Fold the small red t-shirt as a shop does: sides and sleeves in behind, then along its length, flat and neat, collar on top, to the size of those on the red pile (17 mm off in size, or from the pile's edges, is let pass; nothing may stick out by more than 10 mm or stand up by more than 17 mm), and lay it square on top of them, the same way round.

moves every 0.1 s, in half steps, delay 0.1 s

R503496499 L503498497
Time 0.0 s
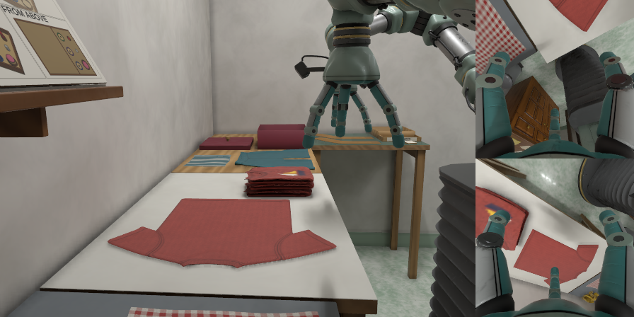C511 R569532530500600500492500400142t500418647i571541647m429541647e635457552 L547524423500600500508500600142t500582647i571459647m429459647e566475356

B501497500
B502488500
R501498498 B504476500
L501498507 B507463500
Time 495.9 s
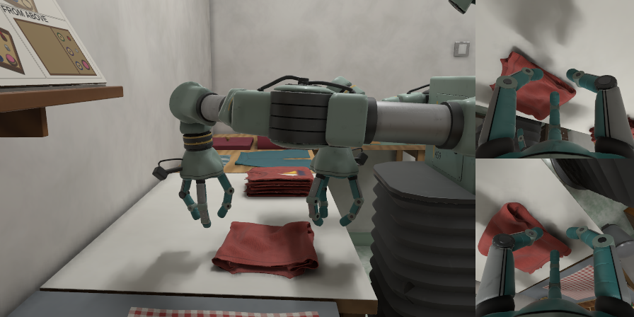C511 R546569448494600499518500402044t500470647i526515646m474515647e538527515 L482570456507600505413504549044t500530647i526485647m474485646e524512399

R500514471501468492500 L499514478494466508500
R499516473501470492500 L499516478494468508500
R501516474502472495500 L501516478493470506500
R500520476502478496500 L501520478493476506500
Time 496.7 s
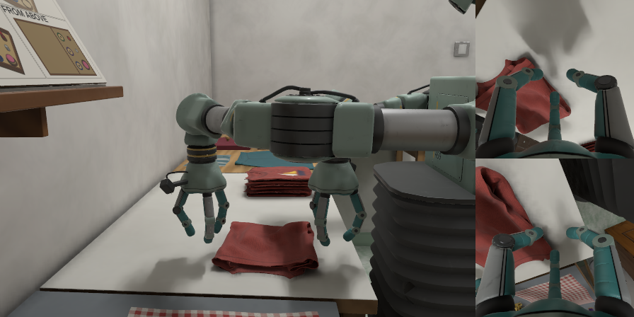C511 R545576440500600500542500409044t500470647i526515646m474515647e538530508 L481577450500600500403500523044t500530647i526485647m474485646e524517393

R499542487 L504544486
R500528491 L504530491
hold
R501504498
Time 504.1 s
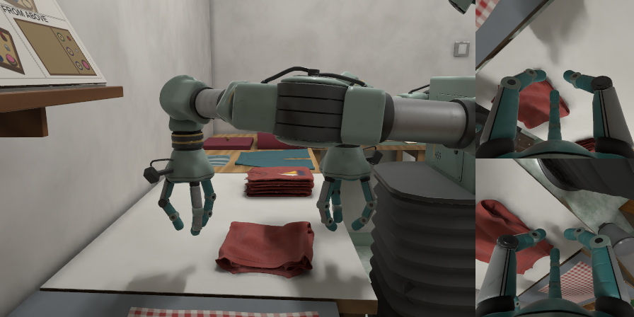C511 R549567437499600500505500400034t500475646i522513646m478513646e538526503 L476567438501600500402501519034t500525646i521488647m478487646e525509387

R487502494498520505500t500506498i493496497m507496497e501512498 L520500504502530495500t500497499i496502499m504502499
R485502493499520506500t500496502i505503502m495503502e501512492 L520502504502532495500t500502501i503498501m499499501
R484504493499522506500 L520504504502536495500
R484504493499522506500 L520506504502538495500
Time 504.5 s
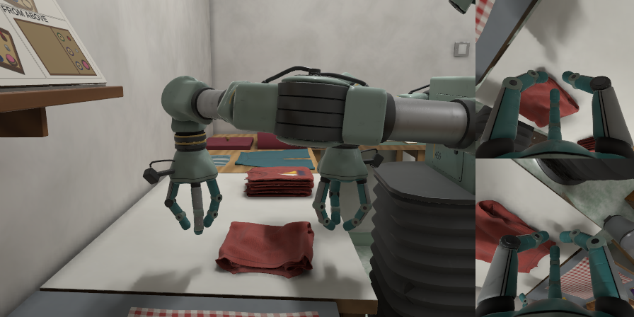C511 R547567436496600499495499400020t500481645i515509644m485509644e538527503 L479567439504600501406503533028t500522646i518489646m481489646e525509387

R482506492499524508500 L521508503502540495500
R481508494499524508500 L523510503501540492500
R481510494499526508500 L522510505501540492500
R481510494499526508500 L522512505501542492500
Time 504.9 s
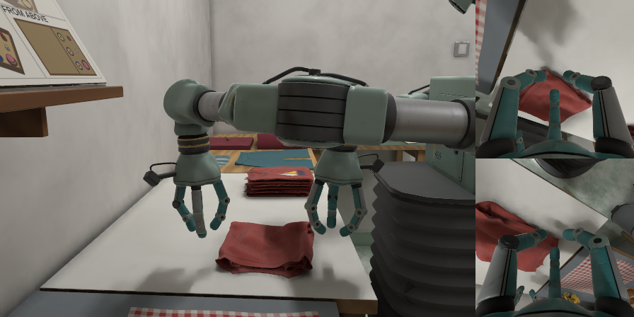C511 R543569435493600500483499402031t500477647i520512646m480512646e538528501 L482569439507600501415506552032t500524646i521488646m480488646e525509386

R481512494499526508500 L520512504503542493500
R481512494499526508500 L518514504503542493500
R480514496499526508500 L518516504503540493500
R482516496499524508500 L516516503502540495500
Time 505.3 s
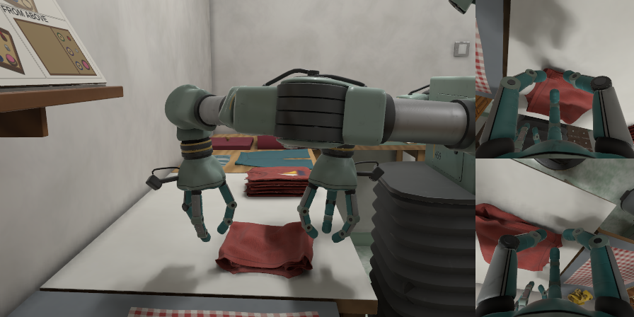C511 R540571434489599501470497405031t500477647i521512646m480512646e538529500 L485571439512599500429508570032t500524646i521488646m480488646e525509387

R481516498497524507500 L516516503502538495500
R484518497497522507500 L514516502502536495500
R484524497498522505500 L514518504502534495500
R484530497498520505500 L512522503504532495500
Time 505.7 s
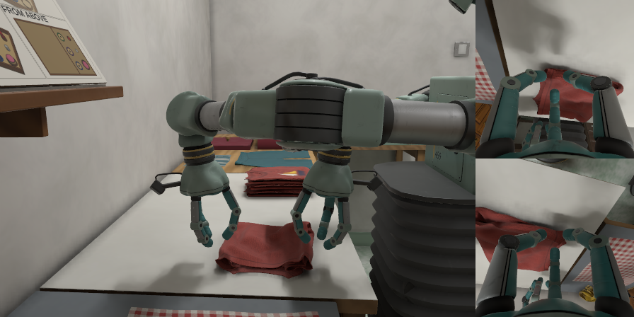C511 R537573433485599501458495410031t500476647i521512646m479512646e539531500 L487574440515599499445509583032t500524646i521488646m480488646e525510388

R486534498498516504500 L510526502503530497500
R488534501498512504500 L510530502503526497500
R493534501 L511534500
R495530502 L511536500
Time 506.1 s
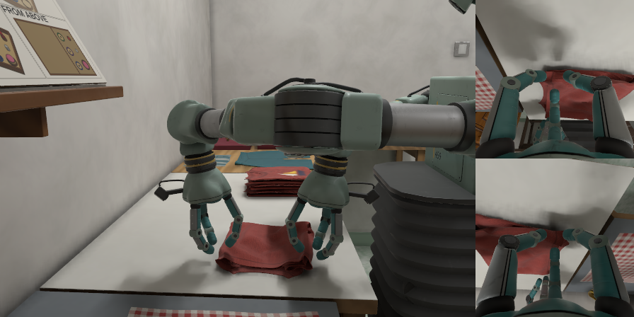C511 R534579432483599502449493414031t500476647i521512646m479512646e539536499 L488579440517599498461509592032t500524646i521488646m480488646e524513388

L509528500
L506516501
R501502503
L504498502
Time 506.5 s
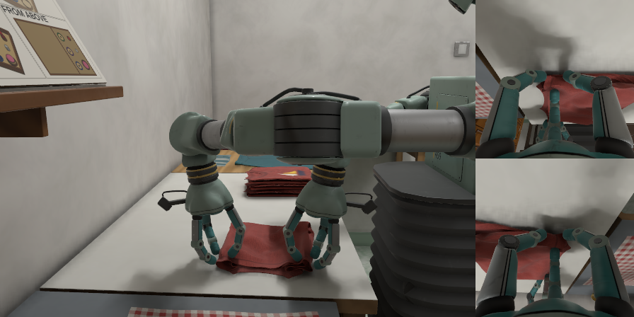C511 R533583432483598502448493415031t500476647i521512646m480512646e540538500 L489583440517598498463508592032t500524646i521488646m480488646e524515388

hold
hold
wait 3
Rt500504500i497498500m503498500 L504496502t500496500i498502500m503502500
R499496502498502499500t500505500 L505496502503502499500i497502500
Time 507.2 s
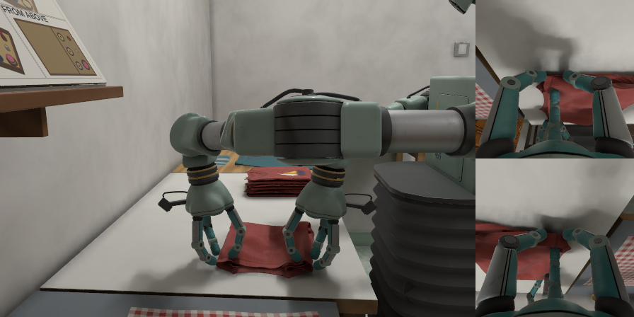C511 R533583433482598502448493415031t500477647i521512646m480512646e540538500 L489583440517599498463508592032t500524646i521488646m480488646e524515388

Rt500505500i496498500m504498500 Lt500495500m504502500
R497496503t500505500i496498500m504498500 L506496501t500495500i497502500m504502500
Rt500505500i496498500m504498500 L506496501500500500500t500495500i497502500m504502500
R497496501t500505500i496498500m504498500 L506496501t500495500i497502500m504503500
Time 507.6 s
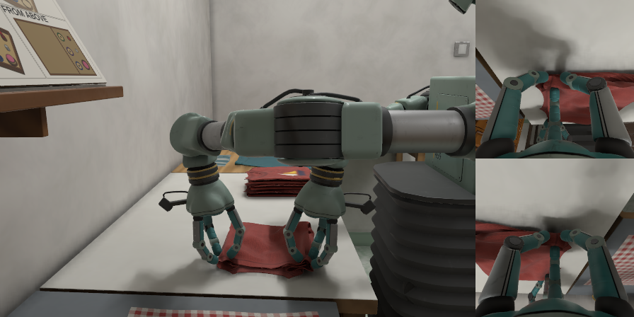C511 R533583433483599502448492415020t500483647i516509646m484510646e540539500 L490583440518598499463507593022t500518646i517490646m484490646e524516387

R499496502t500505500i496498500m504497500 L506496501t500495500i496502500m504503500
R497496501t500505500i496498500m504497500 L506496501t500495500m504503500
Rt500505500i496498500m504497500 L506496501t500495500i496502500m504503500
R497496501t500505500i496498500m504497500 Lt500495500i496502500m504503500
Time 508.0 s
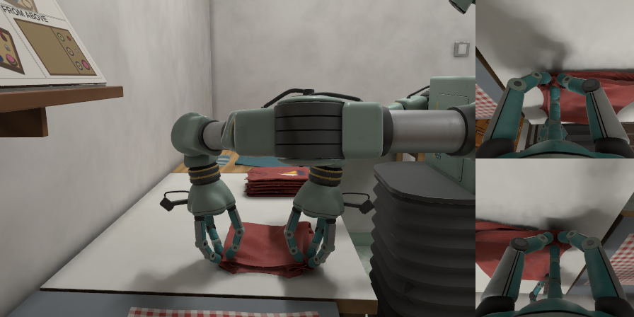C511 R532583433483599501448492415009t500489647i512507647m488507647e540538500 L490583440517598499463508593010t500511647i513492646m489494647e525515387

R497496503t500506500i496497500m505497500 L505496502t500495500i496502500m505503500
Rt500506499i495497499m506497499 L505496502t500495500i496502500m505503500
Rt500507499i494497499m507496498 Lt500494499i496502500m506503499
Ri494497499m508495498 Lt500493499i496503500m507504499
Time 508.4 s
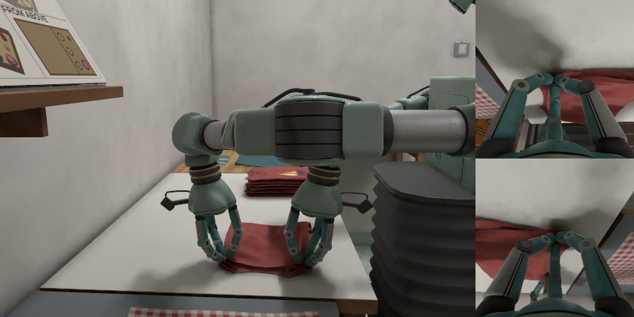C511 R531582433483599501448492415005t500492648i510505647m489507648e540538500 L490583440517598499463508593005t500508648i510494647m491494648e525515386

Rt500503498i494497499m503497498 Lt500492498i495503499m503502498
Rt500504497i496498498m505496497 Lt500497498i495503499
Rt500514493i486492491m515490490 Li494503499
Rt500522488i477487483m525485482 Li494503499
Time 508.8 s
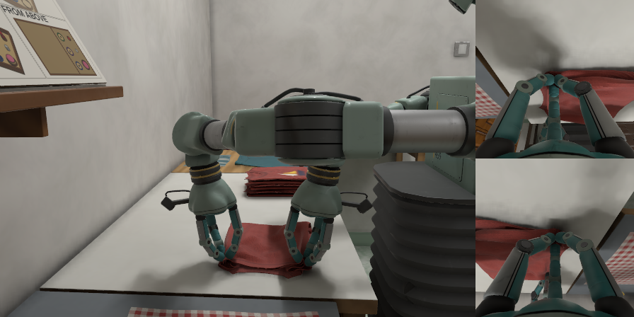C511 R531582433483599501448492415003t500493648i508505648m490507648e540538500 L491583440517598499463508593002t500507648i507496647m490493649e525515386

Rt500527483i470483475m532481474 Li494504499
Rm531480475 Lt500494497i494504496m508505495
Lt500485492i484509488m519511488
Lt500478486i475514478m528517478
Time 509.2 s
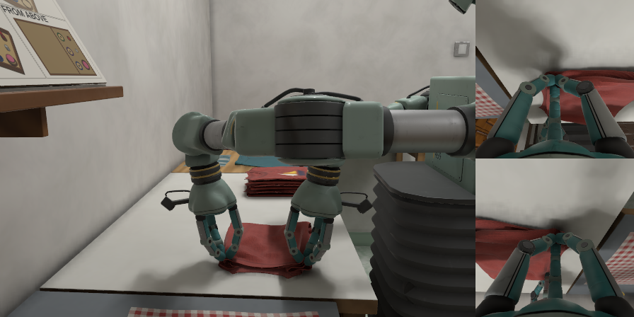C511 R531582433483599501448492415001t500495648i507505647m491507648e540538500 L491583440517598499463508593000t500507648i505497648m490494648e525515386

Lt500475484i471516475m531518475
Lt500476484
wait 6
R500494500500498500500 L504496500
R498492499 L504494500
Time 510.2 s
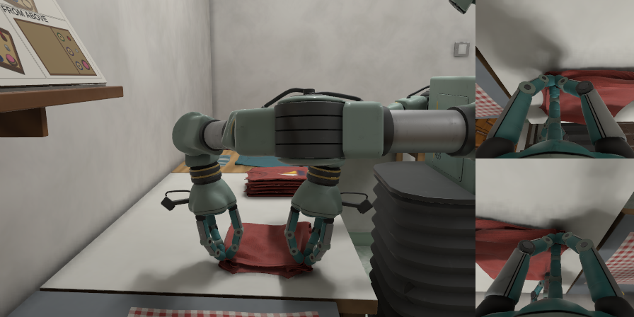C511 R531582433483598501448492415000t500495648i507504647m491507648e540538500 L491583440517598499463508593000t500506647i505497647m490494648e525515386

R497490497 L505492498
R495490496 L505490498
R495492496 L504492495
R493494497 L504492495
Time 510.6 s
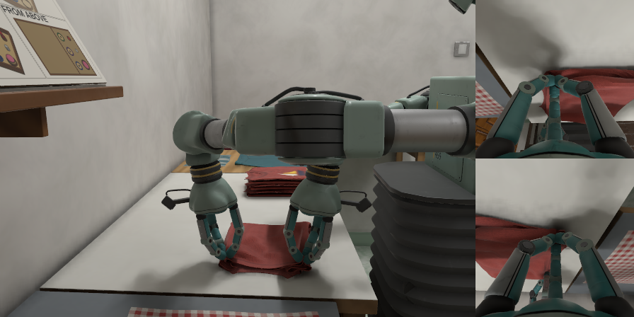C511 R530581432483598501448492415000t500495648i507504647m492507648e540537500 L491582440517598499463508593000t500506647i505497647m490494648e525515386

R493496497 L504494495
R493496497 L504496495
R493498497 L504498495
R493500497499500502500 L504500495
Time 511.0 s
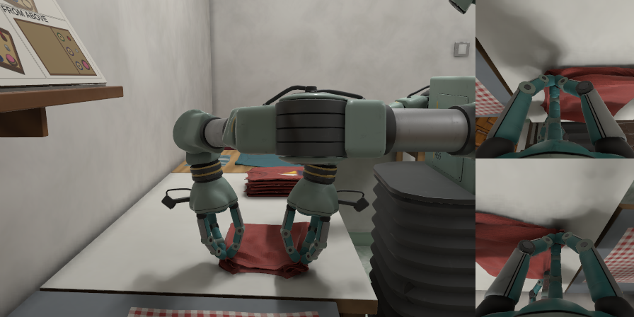C511 R529581431483599501448492415000t500495648i507504647m492507648e539537499 L491582439517598499463508593000t500506647i505497647m490494648e525514385

R493500497
R495502498 L503502497
hold
hold
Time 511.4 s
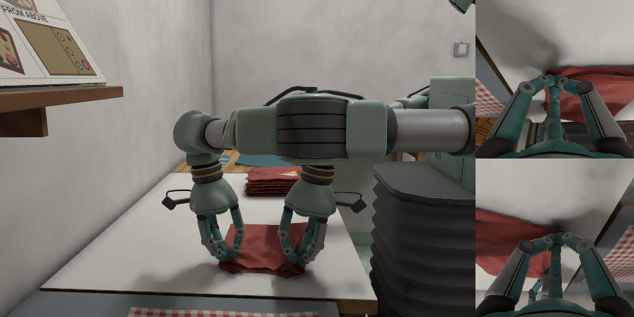C511 R528582431482598501448492415000t500495648i507504647m492507648e540537499 L491582438517598499463508593000t500506647i505497647m490494648e525515384

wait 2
Rt500522486i475486480m527482478 L502498501t500480487i475514479m528517479
R504498502501500498500t500506494i489494490m513490489 Lt500494493i490506490m514508489
Rt500489499i506504498m495500497 L500498500t500511500i508495498m496498497
R505498502t500482500i512508500m489504499 L499498502t500513500i515491500m490494499
Rt500481500i514510501m488506499 Lt500517501i517489501m488493500
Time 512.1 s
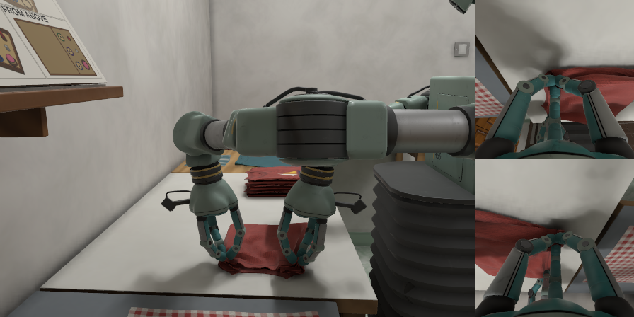C511 R528582431483599501448492415002t500493646i508503645m491507647e540537498 L491582438517598499463508593001t500508645i506498645m490495646e525515384

R506498501t500489500i511507502m490505501 L499496502t500510501i512493502
R506498501t500497500i504502501m496502501 L499496502t500504500i504497501m496498501
R506498501t500501500 L497496501i500500501
Rt500503499i497498499m503498499
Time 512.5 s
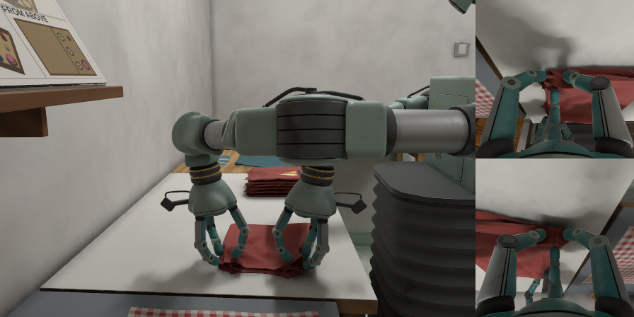C511 R528582431483599502448492415032t500476647i521512647m479512647e540537498 L491582438517598499463508593032t500523647i521488647m479488646e525515385

R505496502t500501500i499500500m501500500 L499496502i499501500m501501500
R505488502 L499490502
R505478502 L499482502
R506468501 L499474502
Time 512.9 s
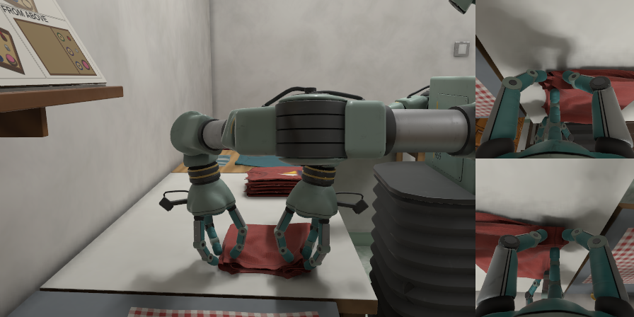C511 R529581431483599502448492415029t500477646i519512647m480512647e540537498 L490582438517598499463508593030t500523647i520488647m480489647e525514385

R509462500 L499468502
R511460500 L497462501e500486509
R513460501500496500500 L495460502e498488514
R516460503501492498500 L491460500499498502500
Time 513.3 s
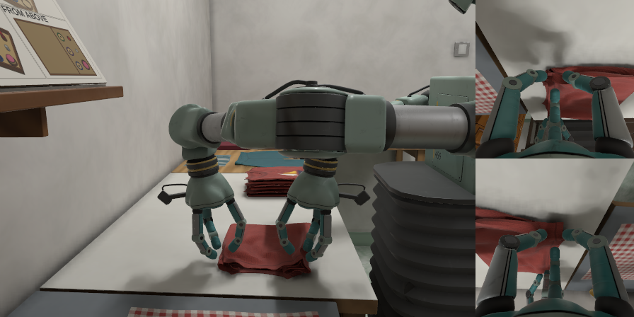C511 R529577431483599502448492415030t500477647i520512647m480512647e539534498 L489578438517598499463508593030t500523647i520489647m480489647e525512385

R520460504501486494500 L489460500498496504500
R525460507501482492500 L485460493
R530462511501480492500 L483460488499496506500
R536464514501478492500 L480462482499496506500
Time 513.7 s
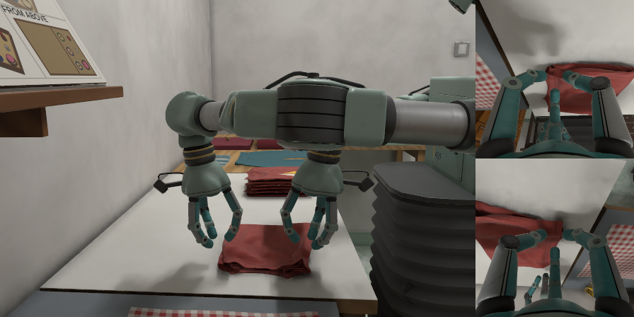C511 R532571431485599501453494412030t500477647i520512647m480512647e538529498 L487573438516599499462508592030t500523647i520489647m480489647e525510386

R538468517501478492500 L477466477499496506500
R542472519503480493500 L475468473499496506500
R543474521502482495500 L474472471
R541480521502484495500 L474476469500496504500
